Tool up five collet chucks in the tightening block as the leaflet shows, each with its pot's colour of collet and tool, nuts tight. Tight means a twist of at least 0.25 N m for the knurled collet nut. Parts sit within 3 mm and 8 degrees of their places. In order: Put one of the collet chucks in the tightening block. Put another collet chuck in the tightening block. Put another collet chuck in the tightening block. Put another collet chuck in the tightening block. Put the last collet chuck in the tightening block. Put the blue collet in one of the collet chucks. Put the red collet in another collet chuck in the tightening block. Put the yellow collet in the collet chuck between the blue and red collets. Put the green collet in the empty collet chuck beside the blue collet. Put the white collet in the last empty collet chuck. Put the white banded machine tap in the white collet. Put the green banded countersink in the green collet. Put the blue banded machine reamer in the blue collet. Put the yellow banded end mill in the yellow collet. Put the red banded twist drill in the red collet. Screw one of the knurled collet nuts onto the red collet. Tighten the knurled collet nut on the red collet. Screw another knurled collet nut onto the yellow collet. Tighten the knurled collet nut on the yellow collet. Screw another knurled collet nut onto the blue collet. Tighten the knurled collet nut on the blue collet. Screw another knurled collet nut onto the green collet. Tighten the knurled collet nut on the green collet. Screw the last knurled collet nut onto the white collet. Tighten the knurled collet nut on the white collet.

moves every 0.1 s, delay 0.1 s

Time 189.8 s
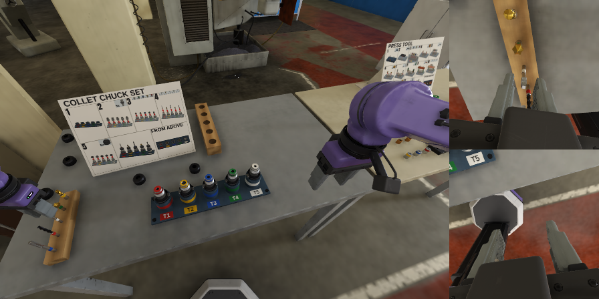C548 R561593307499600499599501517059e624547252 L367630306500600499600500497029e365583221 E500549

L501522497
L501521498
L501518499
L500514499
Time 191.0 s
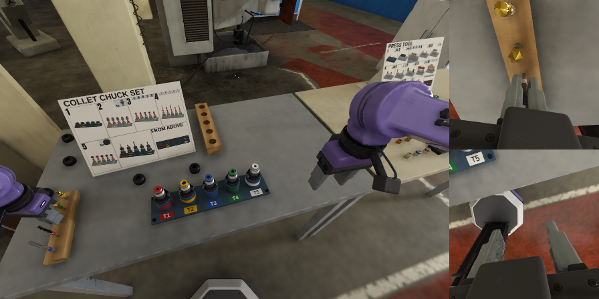C548 R561593307499600499599501517059e624547252 L367640305499600498600501497009e365584220 E500549

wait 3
L500496500
L500491500
L500484500
L500477500
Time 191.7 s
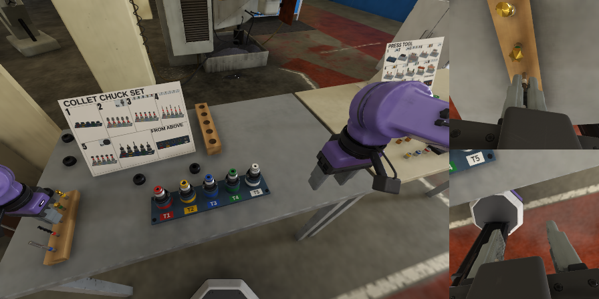C548 R561593307499600499599501517059e624547252 L367638305499600498600501497009e365584220 E500549

L500470500
L501463500
L506456502500500500500
L514451504
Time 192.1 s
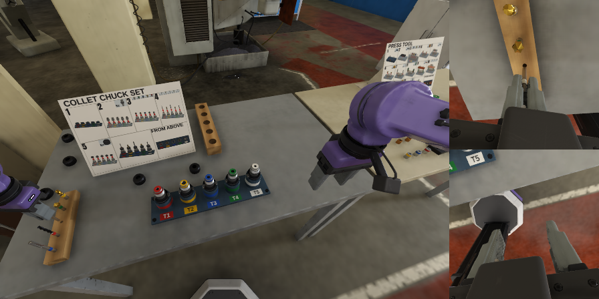C548 R561593307499600499599501517059e624547252 L367631305499600498600501497009e365583221 E500549

L527454510
L539460516500500499500
L549469521
L554475523
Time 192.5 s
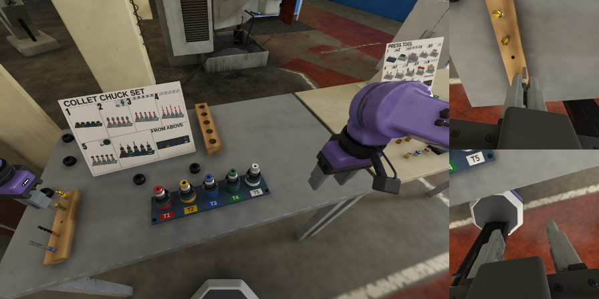C548 R561593307499600499599501517059e624547252 L373617307499600499600501498009e364579225 E500549

L557479523
L558481522
L560482521
L561484521
